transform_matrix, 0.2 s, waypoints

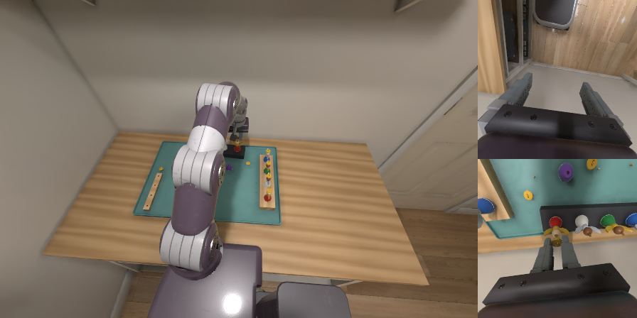R 0 -724 930, 3 -21 -98, 100 8 1, 20. L 403 88 1075, 0 0 -100, 0 100 0, 94. Base. Head -86 52. Camera -54 -78 1596, 4 -61 -79, -100 -7 0
right matrix: -0.080 0.996 0.026 0.000 0.974 0.084 -0.210 -0.724 -0.212 0.008 -0.977 0.930; gripper: 0.020
left matrix: -1.000 0.000 -0.001 0.403 0.000 1.000 0.001 0.088 0.001 0.001 -1.000 1.075; gripper: 0.094
base: 0.000 0.000 0.000
head: -1.499 0.909

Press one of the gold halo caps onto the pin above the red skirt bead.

right matrix: -0.080 0.996 0.026 0.000 0.974 0.083 -0.210 -0.724 -0.212 0.009 -0.977 0.927; gripper: 0.012
left matrix: -1.000 0.000 -0.002 0.403 0.000 1.000 0.002 0.088 0.002 0.002 -1.000 1.075
head: -1.497 0.909
